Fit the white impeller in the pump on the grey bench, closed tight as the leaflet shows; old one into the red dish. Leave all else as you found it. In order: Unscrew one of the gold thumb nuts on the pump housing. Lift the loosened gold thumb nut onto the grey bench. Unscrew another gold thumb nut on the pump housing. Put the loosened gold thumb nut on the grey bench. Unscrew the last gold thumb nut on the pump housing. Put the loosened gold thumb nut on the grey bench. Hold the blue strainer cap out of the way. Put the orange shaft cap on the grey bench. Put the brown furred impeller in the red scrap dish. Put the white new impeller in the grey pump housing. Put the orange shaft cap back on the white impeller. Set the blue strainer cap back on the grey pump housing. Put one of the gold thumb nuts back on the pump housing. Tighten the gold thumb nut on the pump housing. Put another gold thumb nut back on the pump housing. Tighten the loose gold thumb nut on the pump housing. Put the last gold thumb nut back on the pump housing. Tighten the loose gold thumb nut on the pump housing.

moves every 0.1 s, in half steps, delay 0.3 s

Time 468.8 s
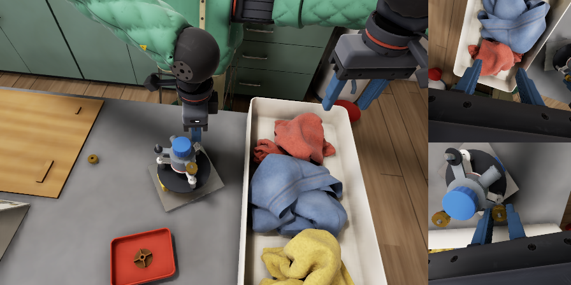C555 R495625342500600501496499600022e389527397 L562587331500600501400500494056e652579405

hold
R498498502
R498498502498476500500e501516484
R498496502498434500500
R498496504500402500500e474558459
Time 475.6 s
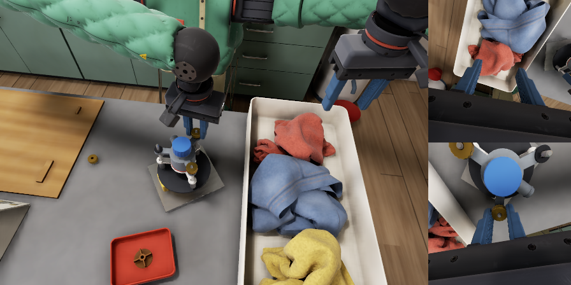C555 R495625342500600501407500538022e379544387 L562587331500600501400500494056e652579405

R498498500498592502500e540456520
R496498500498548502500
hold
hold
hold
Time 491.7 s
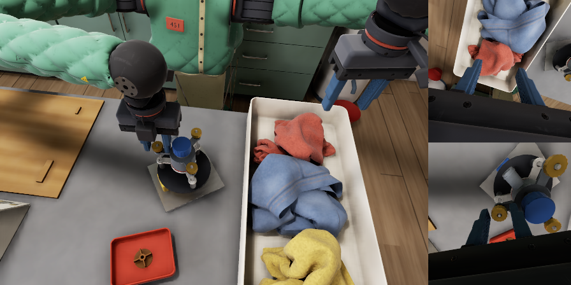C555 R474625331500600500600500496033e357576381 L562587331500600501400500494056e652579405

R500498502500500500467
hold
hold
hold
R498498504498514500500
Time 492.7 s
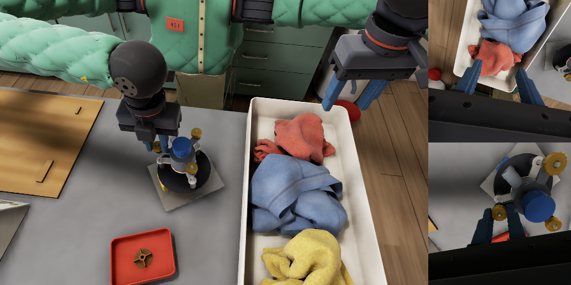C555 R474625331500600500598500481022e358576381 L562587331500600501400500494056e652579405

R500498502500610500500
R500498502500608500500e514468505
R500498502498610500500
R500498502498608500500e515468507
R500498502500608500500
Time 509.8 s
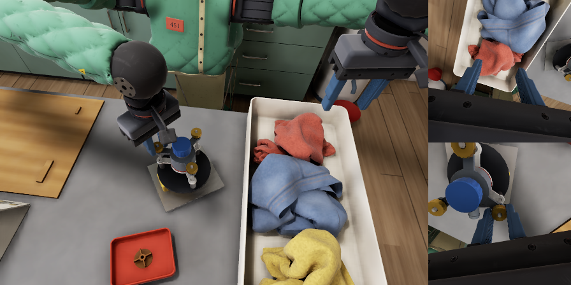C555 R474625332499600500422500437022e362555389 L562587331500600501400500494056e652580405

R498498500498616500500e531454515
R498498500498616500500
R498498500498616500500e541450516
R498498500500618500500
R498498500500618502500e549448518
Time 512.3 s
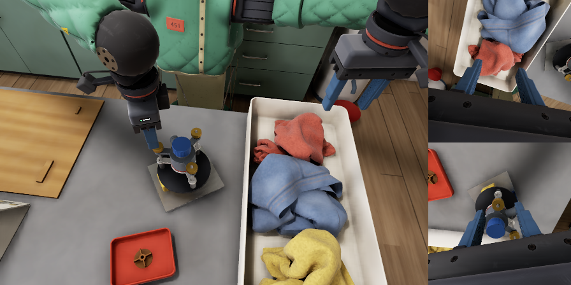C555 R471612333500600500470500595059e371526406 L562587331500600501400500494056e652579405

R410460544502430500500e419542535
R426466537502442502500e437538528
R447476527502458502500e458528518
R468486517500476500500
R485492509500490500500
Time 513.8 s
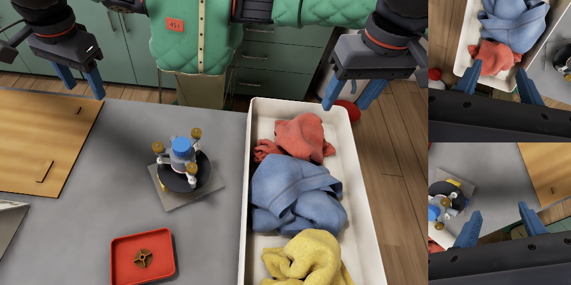C555 R440598347500600500408500539060e338538423 L562587331500600501400500494056e652580405

hold
hold
hold
hold
hold
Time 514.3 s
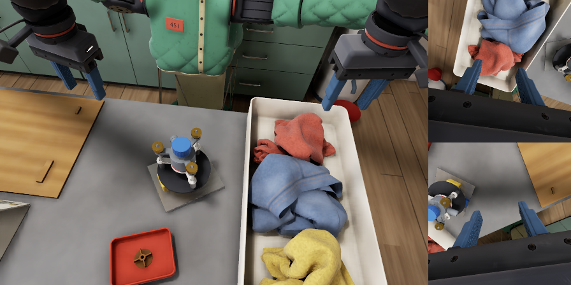C555 R440598347500600500408500539060e338538422 L562587331500600501400500494056e652580405

done
